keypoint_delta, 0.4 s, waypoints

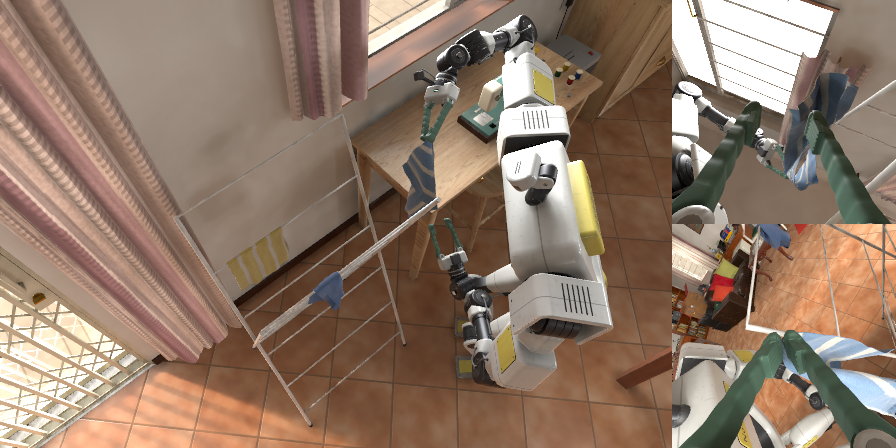R 233 1084 950, -33 40 -86, -56 65 52, 2. L 331 1533 917, -33 -50 80, -93 0 -37, 50. Camera 2408, -3 85 52, 100 4 0

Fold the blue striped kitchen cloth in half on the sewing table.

R500499499497503502502497498 L500500500500501501501501501
